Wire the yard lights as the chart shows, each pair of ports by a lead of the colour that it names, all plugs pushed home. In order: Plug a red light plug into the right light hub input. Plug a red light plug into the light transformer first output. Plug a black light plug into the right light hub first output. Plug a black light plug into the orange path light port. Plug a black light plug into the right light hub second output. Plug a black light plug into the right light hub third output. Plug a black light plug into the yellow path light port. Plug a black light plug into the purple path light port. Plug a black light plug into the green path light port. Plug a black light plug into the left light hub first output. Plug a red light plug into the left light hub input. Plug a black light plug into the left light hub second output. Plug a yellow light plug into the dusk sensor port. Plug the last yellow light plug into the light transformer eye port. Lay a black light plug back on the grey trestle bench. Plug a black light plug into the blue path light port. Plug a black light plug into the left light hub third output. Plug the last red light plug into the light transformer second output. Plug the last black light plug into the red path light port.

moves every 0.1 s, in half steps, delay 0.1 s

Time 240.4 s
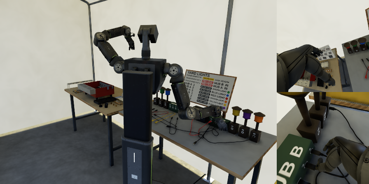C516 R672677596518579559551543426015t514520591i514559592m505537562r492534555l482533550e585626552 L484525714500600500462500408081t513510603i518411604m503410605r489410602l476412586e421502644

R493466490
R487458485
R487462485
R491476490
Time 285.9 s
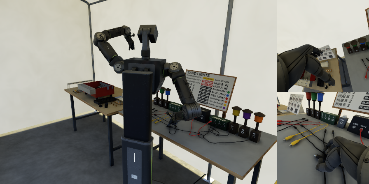C516 R566680615453584528551500586015t514520591i514559591m505536562r492534556l482533550e583607518 L484525714500600500462500408081t513510603i518411604m503410605r489410602l476412586e422502644

R492528502
R495526497500498500500
R495524491500494500500
R493516485500492500500
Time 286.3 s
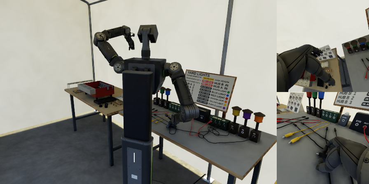C516 R564685616453584528551500586015t514520591i514559591m505536562r492534556l482533550e581610520 L484525714500600500462500408081t513510603i518411604m503410605r489410602l476412586e422502644

R495508483500488500500
R495504483500490500500
R495504485500490500500r500499500
hold
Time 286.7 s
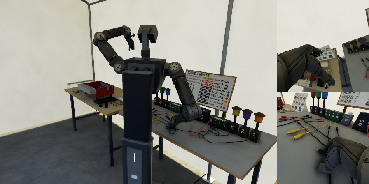C516 R563686614452584525545499589015t514520591i514559591m505536562r492534556l482533550e585610521 L484525714500600500462500408081t513510603i518411604m503410605r489410602l476412586e421502644

Rr500499499
Ri500499500
hold
hold
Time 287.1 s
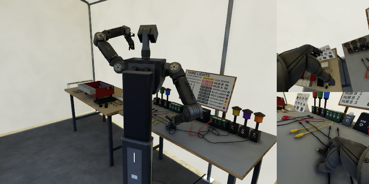C516 R563686613452584524543499590015t514520591i514559591m505536562r492534556l482533550e586609521 L484525714500600500462500408081t513510603i518411604m503410605r489410602l476412586e422502644

Rm499501502
R499502496501502502500m499500501
R499500498501504502500i500499500
R500498500501508502500t500502499i500498499m500500501
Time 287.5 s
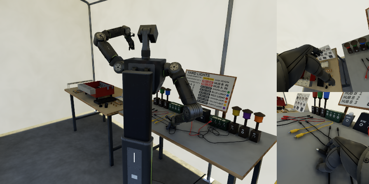C516 R563686613452584525544499590015t514520591i514559592m505536562r492534556l482533550e586609520 L484525714500600500462500408081t513510603i518411604m503410605r489410602l476412586e422502644

R503498503499510503500t501505498i501495498m501500499r500500498l500500499
R504498505501514502500t501508498i501493498m501500497r500500497l500500498
R504498505501514502500t501508498i501492498
R503500503500514500500t500497502i500503502m500500502r500500502l500500501
